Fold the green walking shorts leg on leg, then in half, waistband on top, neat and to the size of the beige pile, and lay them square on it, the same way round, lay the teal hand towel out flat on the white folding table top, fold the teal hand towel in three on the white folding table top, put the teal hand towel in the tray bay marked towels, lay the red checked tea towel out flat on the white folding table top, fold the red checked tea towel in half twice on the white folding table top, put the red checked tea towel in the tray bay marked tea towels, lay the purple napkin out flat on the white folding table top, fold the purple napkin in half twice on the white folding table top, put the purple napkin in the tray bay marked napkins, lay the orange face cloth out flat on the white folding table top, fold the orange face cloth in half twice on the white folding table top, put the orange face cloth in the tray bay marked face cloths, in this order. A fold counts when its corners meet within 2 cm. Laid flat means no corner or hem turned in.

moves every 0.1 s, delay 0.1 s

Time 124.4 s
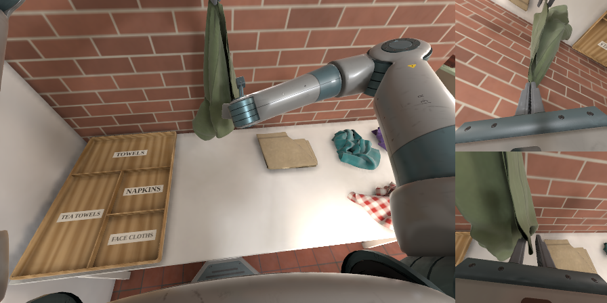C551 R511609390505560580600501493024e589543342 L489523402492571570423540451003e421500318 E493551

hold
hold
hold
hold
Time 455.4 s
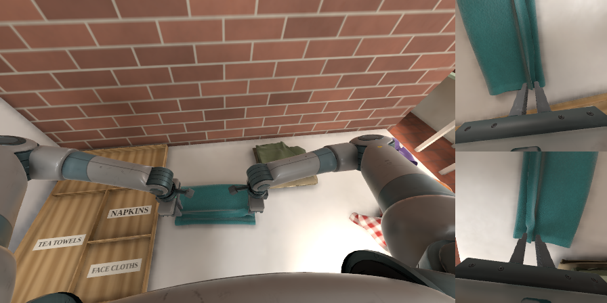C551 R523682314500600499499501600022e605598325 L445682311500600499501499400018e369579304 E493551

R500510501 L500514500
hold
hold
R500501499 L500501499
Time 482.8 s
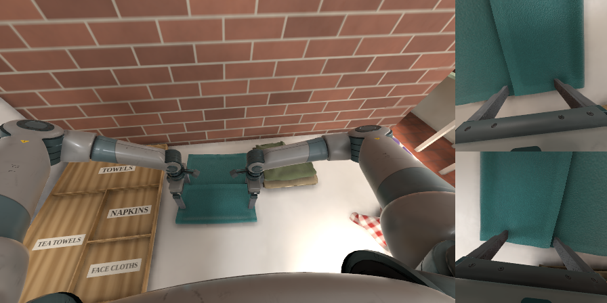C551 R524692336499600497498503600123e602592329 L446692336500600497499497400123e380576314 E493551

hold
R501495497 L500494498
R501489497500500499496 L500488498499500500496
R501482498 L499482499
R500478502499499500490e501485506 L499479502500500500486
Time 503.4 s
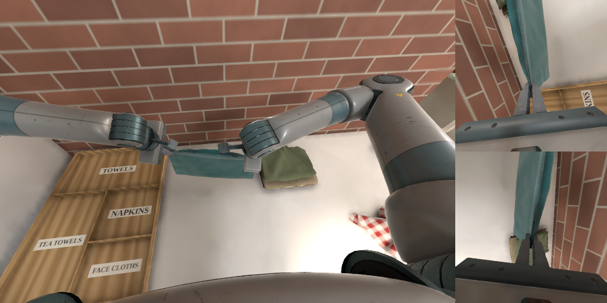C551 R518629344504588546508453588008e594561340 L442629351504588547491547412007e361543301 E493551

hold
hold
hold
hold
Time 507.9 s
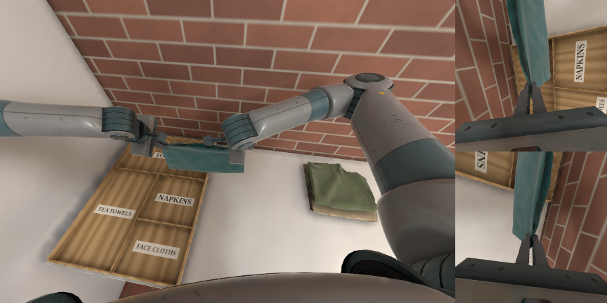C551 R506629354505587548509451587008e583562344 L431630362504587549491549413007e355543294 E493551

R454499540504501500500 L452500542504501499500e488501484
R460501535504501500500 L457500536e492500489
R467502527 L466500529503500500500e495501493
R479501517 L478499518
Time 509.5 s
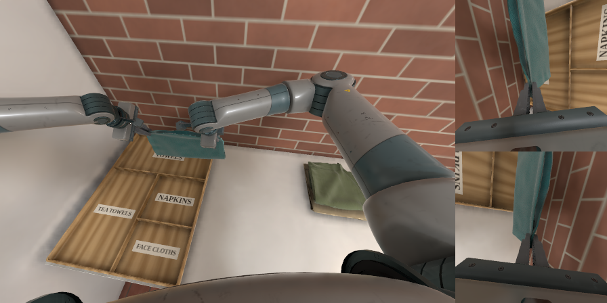C551 R486630371506585552510447585008e565562347 L410630380506585552490553416007e350543287 E493551

hold
hold
hold
hold
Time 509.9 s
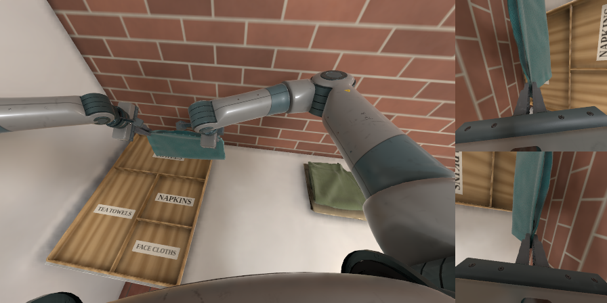C551 R486630371506585552510447585008e565562347 L410630380506585552490553416007e351543287 E493551

hold
hold
hold
hold
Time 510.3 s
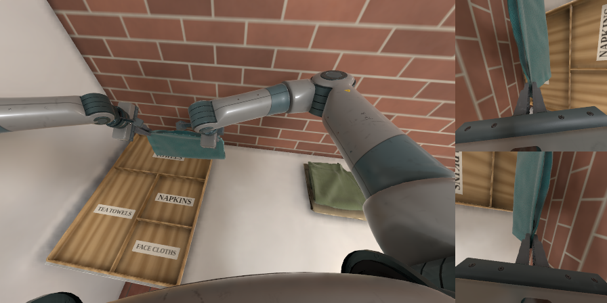C551 R486630371506585552510447585008e565562347 L410630380506585552490553416007e351543287 E493551

hold
R491500509502500500500e490497501 L491498510501500500500
R481501519 L481497522502501500500
R468501532503501499500 L469497536503501500500
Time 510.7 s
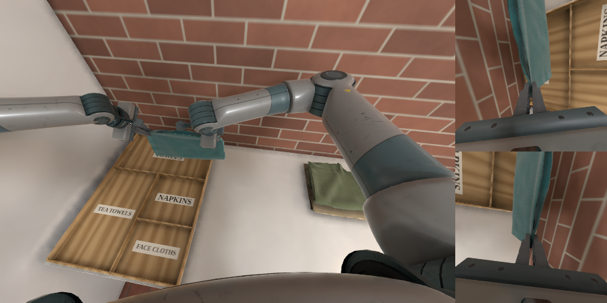C551 R485630372506585552510447584008e565562347 L410630381506585552490553416007e350543287 E493551

R461502540503501499500 L461498545503501499500
R459504544504501499500 L460501549504501499500
R461505545504501500500 L462503549504501500500
R466506542505501500500 L468505546505502500500e513509518
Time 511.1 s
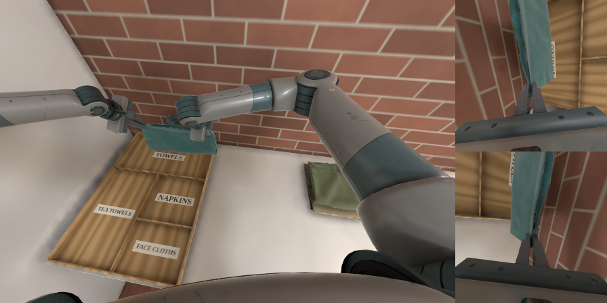C551 R474631383508584554511445583008e553562347 L399630393507584554490554417007e352544289 E493551

R472507540505501500500 L474506543505502500500
R478509537505501500500 L479509539505501500500
R483512536504501500500 L483512536505500500500
R486516533504500500500e474511493 L487517532
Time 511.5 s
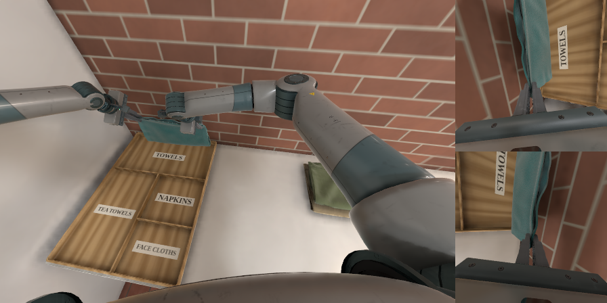C551 R464634398509581558512442580008e540565345 L389633409509582557488558419007e357548295 E493551

R489519530504500500500 L490520529504500500500
R494520524 L494519523
R498518517503500500500 L496517517503500500500
R501512510 L498510510
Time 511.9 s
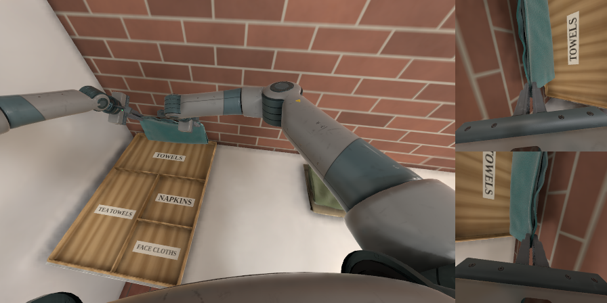C551 R460641407510580560512440579008e534569343 L386641418510580559488560421007e361555300 E493551

hold
hold
hold
hold
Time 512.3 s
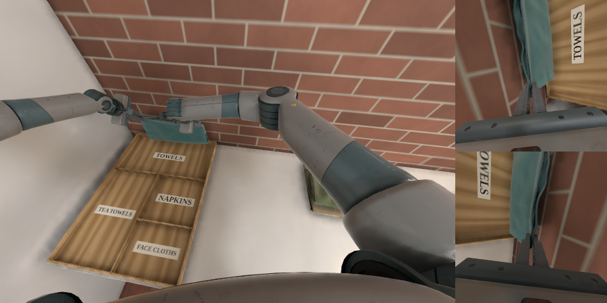C551 R460644409510579561512439578008e533571343 L385643420510579560488561422007e362557301 E493551

hold
hold
R502498499 L502498498
R503498499
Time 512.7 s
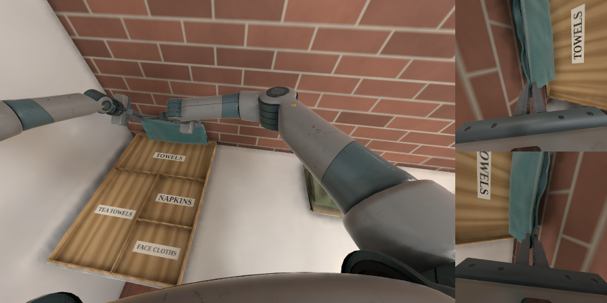C551 R460644409510579561512439578008e533571343 L385643420509579560488561422007e362557301 E493551

L503497498
L502497498
hold
hold
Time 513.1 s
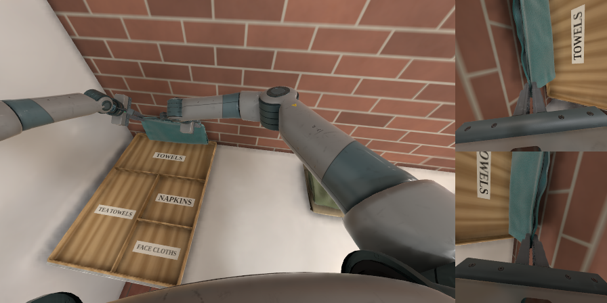C551 R460644409510579561512439578008e534571343 L385643420509579560488561422007e362557301 E493551

L501498499501500500500
hold
hold
hold
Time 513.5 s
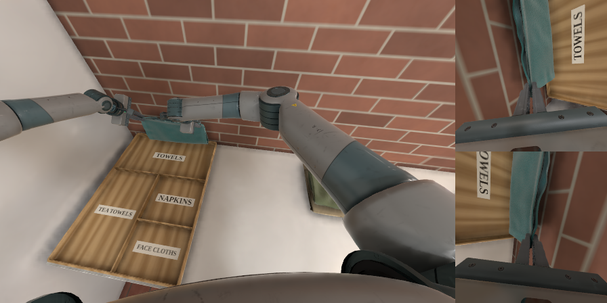C551 R460644409510579561512439578008e534571343 L385643420510579561488561422007e362557301 E493551

hold
hold
hold
hold
R503503503 L502503502
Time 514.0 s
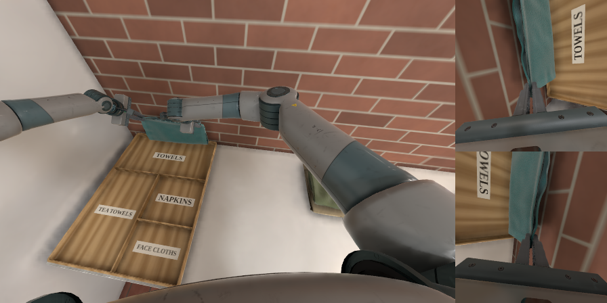C551 R460644409510579561512439578008e534571343 L385643420510579561488562422007e362557301 E493551

R504509507 L502509506
R505516509 L503517509
R505522508 L503524507
R503526500500500500500 L501527500500500501500
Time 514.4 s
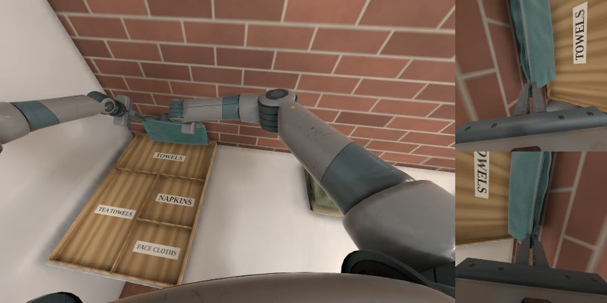C551 R461647411510579561512439578008e533572343 L385647422510579561488561422007e364559303 E493551

R501529491499500500500 L499529491499500501500
R498530482497500501500 L497529482498500501500
R497530477496500501500e494517495 L496531476496500501500e500513498
R496530472495500501500 L495531472495500501500
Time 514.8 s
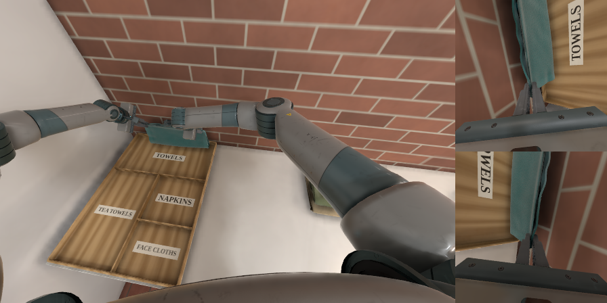C551 R461656409509580559512440579008e532578341 L385656420509580559488560421007e365564304 E493551

R496529468494500501500 L495531469494500501500
R496530464493500501500 L495530466493500501500
R497531463492500501500 L495530463492500502500
R497530464492500501500 L496530462492500502500
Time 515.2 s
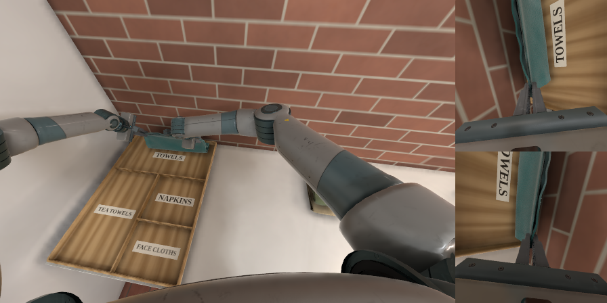C551 R459666399508584554513446583008e532582340 L383666411509584554487554417007e363566301 E493551

R497529464492500501500 L496529462492500502500
R496529465492500501500 L497529462492500501500e497508495
R496531465492500501500 L497530462492500501500
R495530464492500501500 L497529464492500502500
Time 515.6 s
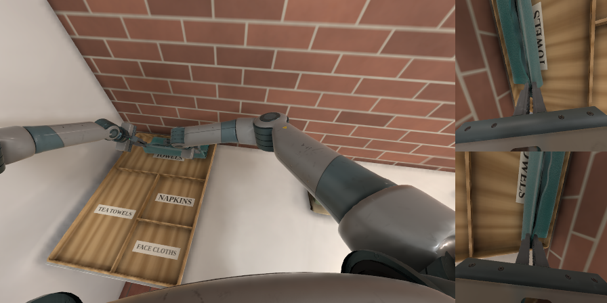C551 R458675389507588547513453587008e532588338 L382676400507588547487547413007e361569299 E493551

R496528464492500501500 L497527466491500502500
R496524467492500501500 L497524471492500502500
R497521471492500501500e496512495 L498521475492500501500
R498516478494500501500e497509496 L499517479494500501500
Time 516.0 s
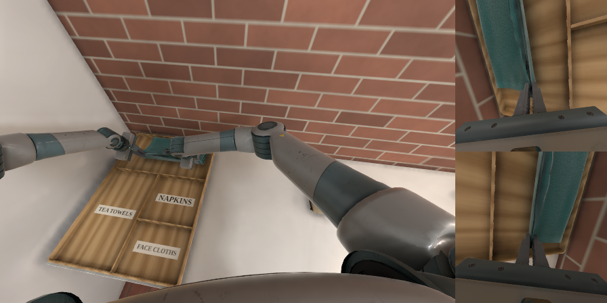C551 R456685378506592539513460591008e531594335 L380685390506592539486540409007e360571297 E493551

R500511484495500501500e498506497 L499511484495500501500
L500505489
hold
R501500497
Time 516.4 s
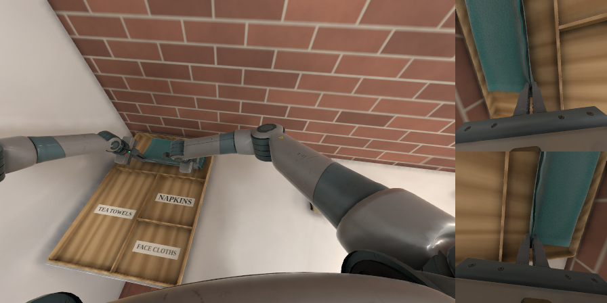C551 R455688374505594535514465593008e531596334 L380688386506594535486535408007e360572296 E493551

hold
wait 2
R501499498 L501499495
R501499497 L501499492
L500499492
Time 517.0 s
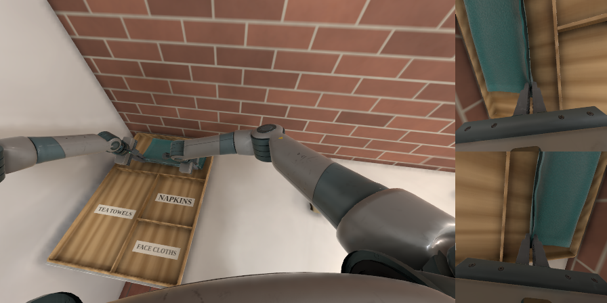C551 R455688374505594534514465593008e531596334 L380689385505594534486535407007e360572296 E493551

hold
hold
hold
hold
R501498496499500500506 L500497495499500500507
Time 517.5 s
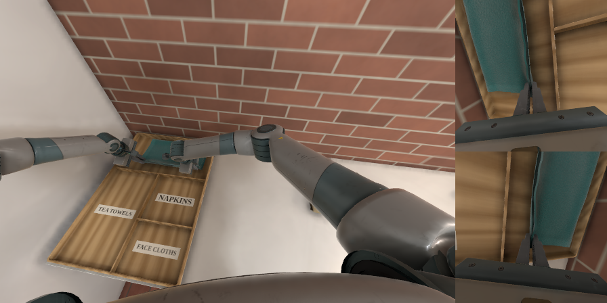C551 R455688373505594534514465593008e531596334 L380689384506594534486535407007e359572295 E493551

R500496492499500501526 L500496491499500500527
R499494488496500501500 L500493487495500501500e500493502
R499492487493500501500 L500491485492500502500
R500488492491500501500 L501486492491500502500
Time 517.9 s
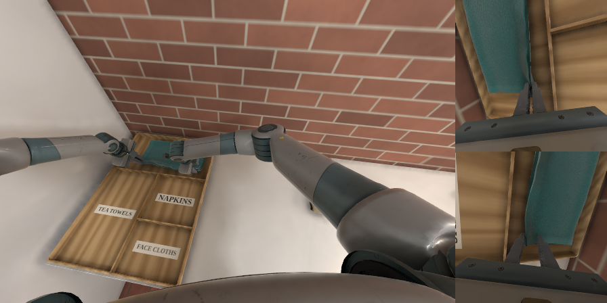C551 R455687371505595531514468594034e532596335 L379687381505595531485532406007e358570295 E493551

R501482500492500501500 L501481500492500501500
R502475512494500501500 L502475513493500501500
R504470522495500501500 L503471521494500501500
R505469528496500501500 L505470526
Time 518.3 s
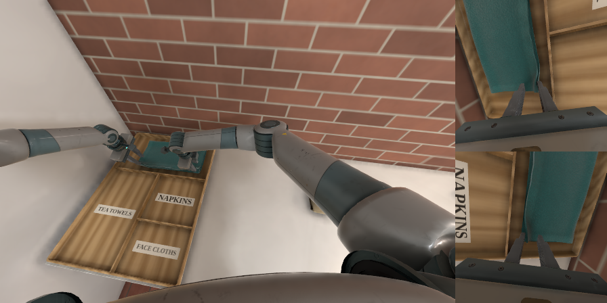C551 R455680373504597524514476596034e532592337 L379681383504597524485524404034e360567298 E493551

R506471528496501501500 L506473525497500501500
R504479520 L505480517
L503488509
hold
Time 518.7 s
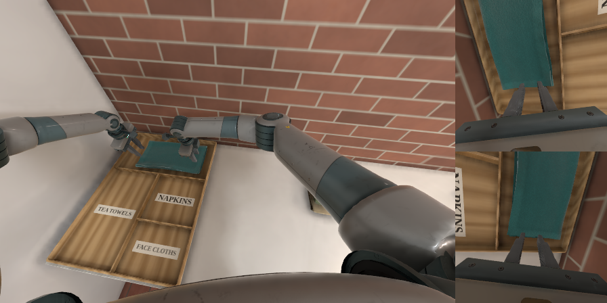C551 R456674380503598520515479597034e532588338 L380674389503598521485521403034e363565302 E493551

R501497500 L501497500500500500500
hold
hold
R508500500501500504500e515500503 L510495491500498500500e500493501
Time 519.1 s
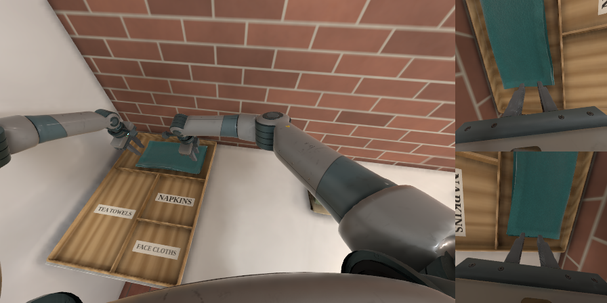C551 R456673380503598520515479597034e532588338 L380674390503598521485521403034e364565303 E493551

R516501499501499509500e535503506 L520490481501497500500
R526502499502499515500 L532484469502495500500
R534502497502499520500 L541479460502494500500
R539500497502500522500 L546477456502493500500
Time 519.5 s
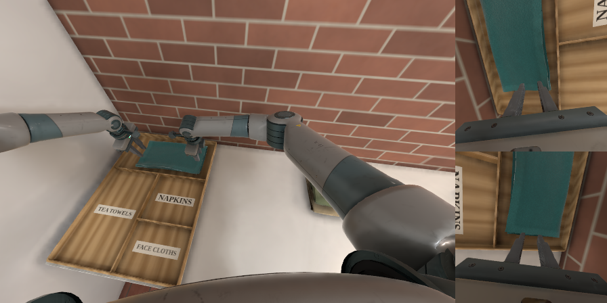C551 R461674380494597522516479596034e542588340 L386671384503598522488522403034e362561301 E493551

R541499496501500524500 L548476455502492500500e486488485
R541497497501499524500 L548476455502492500500e488494487
R541497498502499523500e583517480 L545477456502492499500
R536497499502499520500e569513479 L540479462501493499500
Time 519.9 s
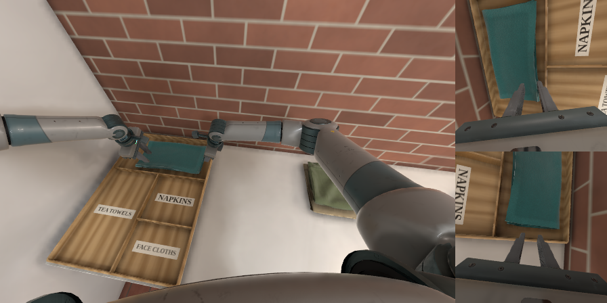C551 R472674380470592523521482596034e569593339 L400664371500597525496525403034e357554296 E493551

R529497499502500516500 L533483470501495499500
R519498498501500511500 L522489480
hold
hold
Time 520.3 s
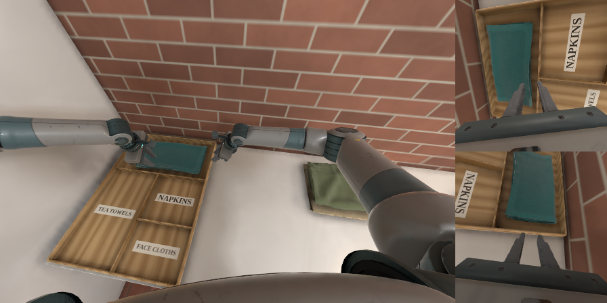C551 R481674380455586525523484596034e587598333 L410660362500596526502526404034e355553295 E493551

hold
hold
hold
R512494492499498497500 L506497493499499500500
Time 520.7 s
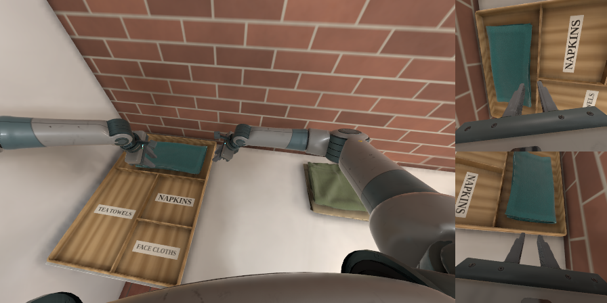C551 R481674380454585525524485596034e590598332 L410660362500597526502526403034e355552294 E493551

R524488485499497494500 L510495487
R540481476499495490500 L515491479498498500500
R551478470499493487504 L517488473497498500500
R560474466499492485500 L520487469496497500500
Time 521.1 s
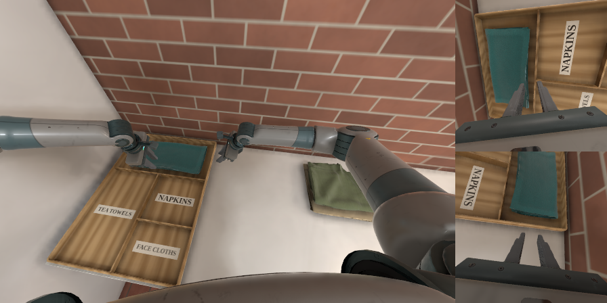C551 R489670375459588523519484597034e594595331 L413658358500597525503525403034e355552294 E493551

R563471465498492484497 L521488468496497500500
R565470463498492484500e538463494 L522488469496497500500
R566470463498492484500e537462492 L522488469496497500504
R566470462498492484500 L521487469496497500500
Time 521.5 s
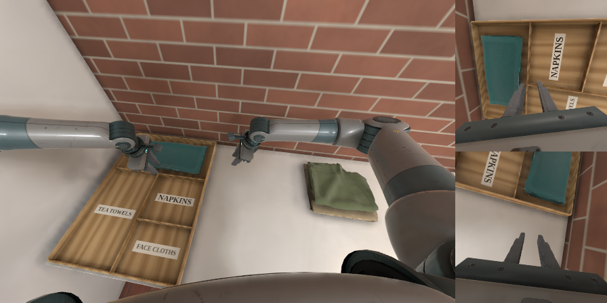C551 R508662365472594519508482598035e606585330 L419654349499598521506521402036e355551294 E493551

R566469461498492483500 L521486468496498500500
R566469459497492483500 L520485468496498500500
R564470459497492483500 L520486469496498500500
R555474464498493486500 L517488473496498500500
